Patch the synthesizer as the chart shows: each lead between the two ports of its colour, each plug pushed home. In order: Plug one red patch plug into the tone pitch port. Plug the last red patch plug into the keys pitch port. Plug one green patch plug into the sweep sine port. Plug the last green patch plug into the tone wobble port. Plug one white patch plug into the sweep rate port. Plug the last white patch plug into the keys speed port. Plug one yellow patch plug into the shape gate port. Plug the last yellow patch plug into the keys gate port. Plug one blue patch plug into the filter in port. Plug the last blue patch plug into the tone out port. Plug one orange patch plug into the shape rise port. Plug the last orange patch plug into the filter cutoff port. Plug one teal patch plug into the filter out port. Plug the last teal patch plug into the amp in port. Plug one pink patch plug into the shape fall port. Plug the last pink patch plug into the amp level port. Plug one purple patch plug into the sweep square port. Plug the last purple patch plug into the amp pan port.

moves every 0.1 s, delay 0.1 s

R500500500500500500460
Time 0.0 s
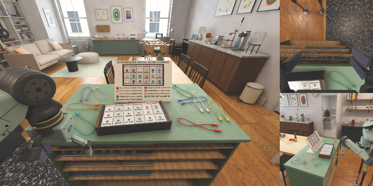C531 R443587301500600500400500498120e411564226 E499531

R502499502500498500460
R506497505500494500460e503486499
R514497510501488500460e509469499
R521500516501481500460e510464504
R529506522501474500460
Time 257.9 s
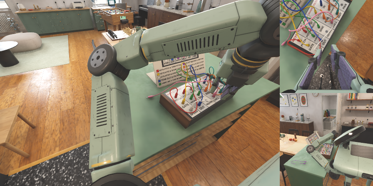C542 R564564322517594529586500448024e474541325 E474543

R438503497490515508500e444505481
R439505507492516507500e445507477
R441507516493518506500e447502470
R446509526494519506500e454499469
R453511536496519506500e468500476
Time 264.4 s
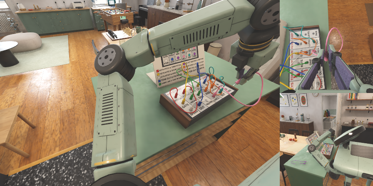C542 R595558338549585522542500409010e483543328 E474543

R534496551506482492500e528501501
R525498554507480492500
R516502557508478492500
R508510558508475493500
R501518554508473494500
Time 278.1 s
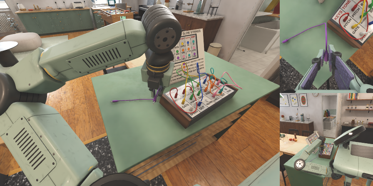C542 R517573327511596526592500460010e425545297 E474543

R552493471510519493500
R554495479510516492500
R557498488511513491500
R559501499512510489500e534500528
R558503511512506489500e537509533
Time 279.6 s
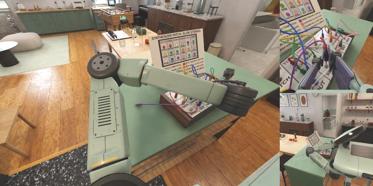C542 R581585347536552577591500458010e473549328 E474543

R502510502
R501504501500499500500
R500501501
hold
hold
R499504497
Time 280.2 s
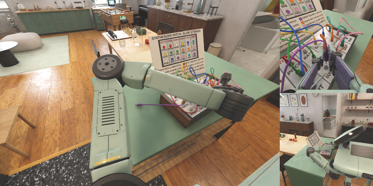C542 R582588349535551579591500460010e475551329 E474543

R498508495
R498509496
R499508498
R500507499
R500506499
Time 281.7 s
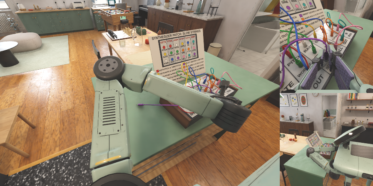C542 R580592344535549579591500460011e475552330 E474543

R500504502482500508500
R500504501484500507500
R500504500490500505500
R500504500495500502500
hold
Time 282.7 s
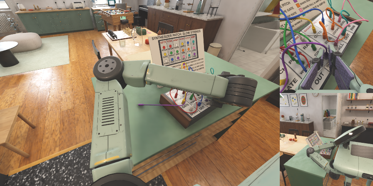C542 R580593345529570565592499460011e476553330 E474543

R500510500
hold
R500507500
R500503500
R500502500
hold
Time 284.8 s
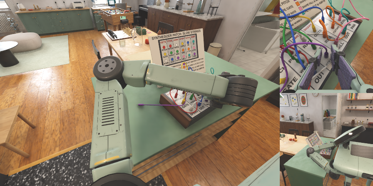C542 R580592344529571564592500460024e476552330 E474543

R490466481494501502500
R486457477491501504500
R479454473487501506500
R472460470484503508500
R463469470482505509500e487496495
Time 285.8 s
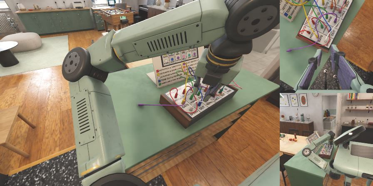C542 R548564320515596523582501443024e458542321 E474543

R441513516491523508500e451510473
R444517523493526508500e458506471
R447520529495529508500e465504473
R453523533497531507500e475499476
R459528537498533506500e484504485
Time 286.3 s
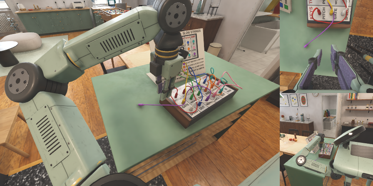C542 R518571330507600504549500413024e433546306 E474543

R467534538498533506500e491506493
R474538536499530506500e495512501
R481538530501525504500e496507500
R488534521501518503500e497504499
R493526512501510502500
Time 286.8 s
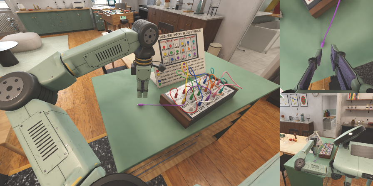C542 R501589348498600499495499400024e427550302 E474543

R498518506501505501500
hold
R500502501
R500500500
hold
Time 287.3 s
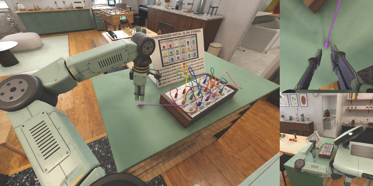C542 R499597351496600500485500401024e427552303 E474543

R501502500500501500500
R503505499500503500500
R506511497500506500500
R509517496500509500500
R510521496500509500500
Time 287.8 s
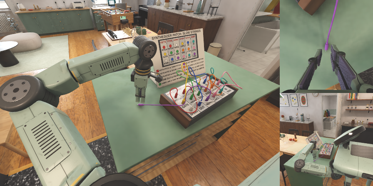C542 R501600351496600500479500402024e427553304 E474543

R507521497500507500500
R503518499
R501513500501501499500
R500508500
R499503500500500500500
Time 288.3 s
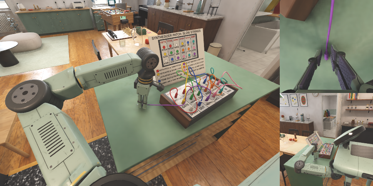C542 R503610350497600501471500404024e427558305 E474543

hold
R500500500
hold
R500500500500500500476
hold
hold
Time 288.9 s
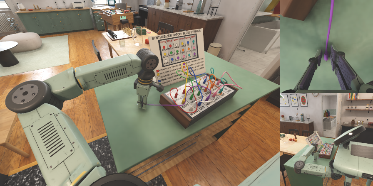C542 R503610350497600501471500404020e427558305 E474543

hold
hold
hold
hold
hold
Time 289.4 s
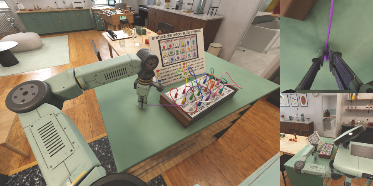C542 R503610350497600501471500404011e427558305 E474543

R500497500
R501491499
R502481499500500499500
R504469497
R507458495499500497500
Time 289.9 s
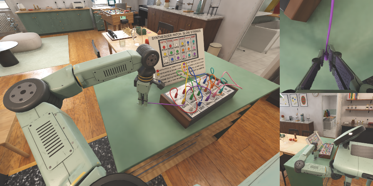C542 R504604349498600501471500404010e427557305 E474543

R512449492498500496500
R515445490498499495500
R519443487498499494500
R523445485498499493500
R526449483497500492500
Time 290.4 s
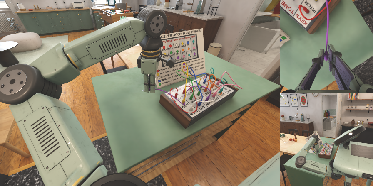C542 R511576344506600499472501404010e431545305 E474543

R530452482497500492500
R533454480497499492500
R538457479497498492500
R543461479497498491500
R546468481498498491500e526489512
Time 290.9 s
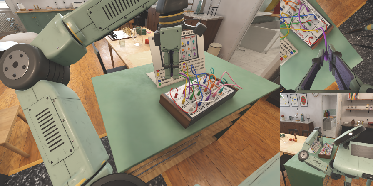C542 R529551333521598494473500404010e441534306 E474543

R550476483498497491500e530498519
R555483485498495491500e536506525
R557490489498494491500e537509525
R559496494499492491500e538510523
R561501500499490491500e540514523
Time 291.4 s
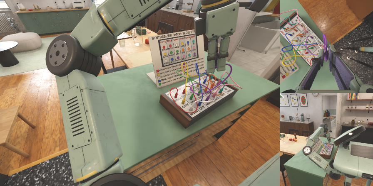C542 R558541325536593493481500402010e459533316 E474543

R559505507499488490500e537514519
R559508514500485490500e537517518
R558510520501482490500e535514514
R554512526502480491500e533515511
R551514532502477491500e529511507
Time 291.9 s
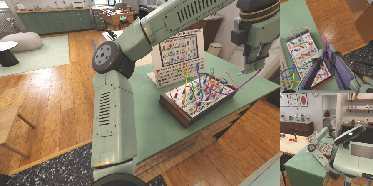C542 R589544331550586504508500400010e480540326 E474543

R547517537503474490500e523504503
R541518541504472491500e521503502
R534520544505469491500e524508503
R527524546506467492500e523507502
R520526546507465493500e524506500
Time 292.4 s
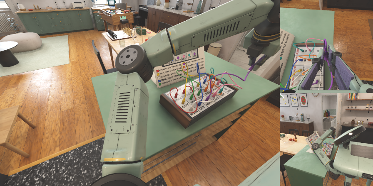C542 R611553351553577535555500416010e495543328 E474543

R513528542507465494500e528510501
R508535535507465496500e531511499
R504540528507466497500e532510497
R502543518506470498500
R499541510505477499500
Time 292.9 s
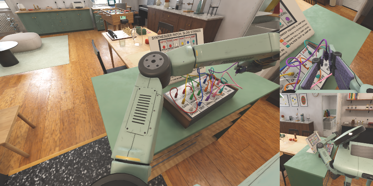C542 R617570369527568568593500463010e511548327 E474543

R498539505504484499500
R498530503502490500500
R499521501501494500500
R499512500
hold
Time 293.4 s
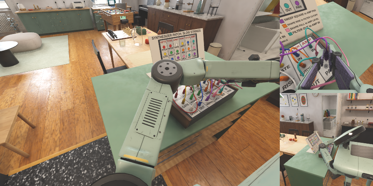C542 R617586371512564576599500485010e520554327 E474543

hold
hold
R500502496
R499504493
R499505493
R500505496
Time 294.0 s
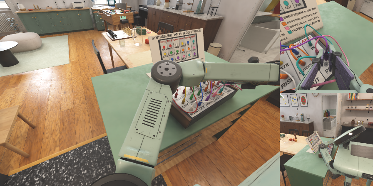C542 R617588370512564576599500485010e520555327 E474543

R500505498
R500506499
R500507499
R500507499
R500505497
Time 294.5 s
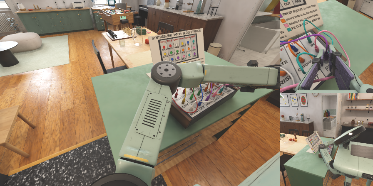C542 R617591368512564576599500485010e520556327 E474543

R499504495
R499504494
R499504494
R500504494
R500504495
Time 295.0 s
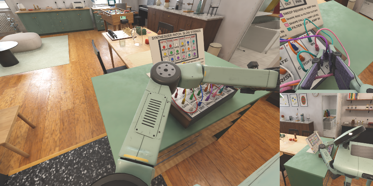C542 R617591367512563577599499485011e519556328 E474543

R500504497
R500504499
R500504500495500501500
R500503500493500501500
R500503499495500501500
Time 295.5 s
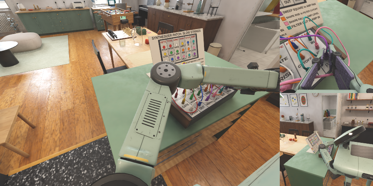C542 R616592366512565575599500485010e519556328 E474543

hold
hold
R500506498
R500509497
R500511498
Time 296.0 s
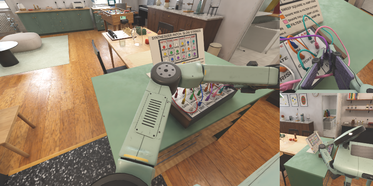C542 R616592366511567573599500485010e520556328 E474543

R500512499
R500509499
hold
R500505499
R500501499
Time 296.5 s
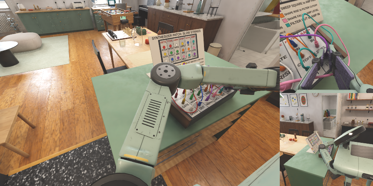C542 R616593366511567574599499485010e520557328 E474543

R500500499
hold
hold
R500500500500500500500
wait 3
R500500500500500500528
hold
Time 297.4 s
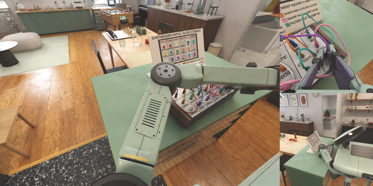C542 R616593366511568573599500485010e519557328 E474543

hold
hold
hold
hold
R500499499
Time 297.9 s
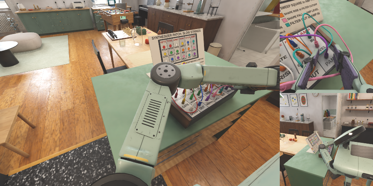C542 R616593366511568573599500485039e519557328 E474543

R499496496499500500500
R499491491498500501500
R498483487498500501500
R498475483497500500500
R497466480494500501500
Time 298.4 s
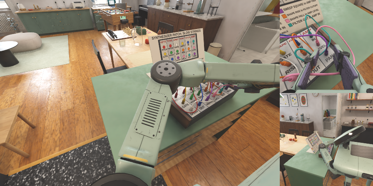C542 R616588362511569571599500485039e519555327 E474543

R498460478492501501500
R500456477491501502500
R503457478491501502500
R506458477492501501500
R509460475493501501500
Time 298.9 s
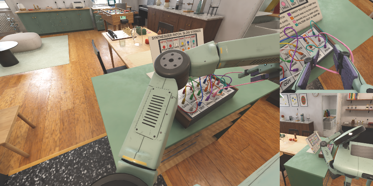C542 R616566350510579560599500483038e522544322 E474543

R512461471494501501500
R512465471495499501500
R510470473497498501500
R507475478498498501500
R504482484
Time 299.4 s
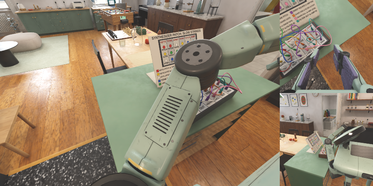C542 R621548336508585552599500484039e533534311 E474543

R503490491500499500500
R501496496
hold
hold
hold
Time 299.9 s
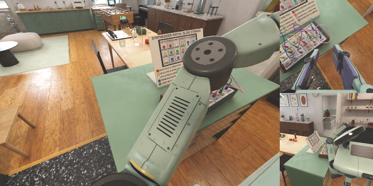C542 R622544332508585552599500485039e536532307 E474543

hold
hold
hold
hold
hold
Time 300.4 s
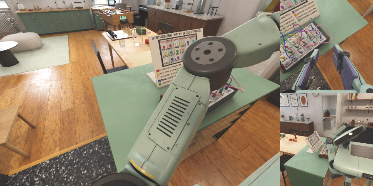C542 R622544332508585552599500485039e536532307 E474543

done
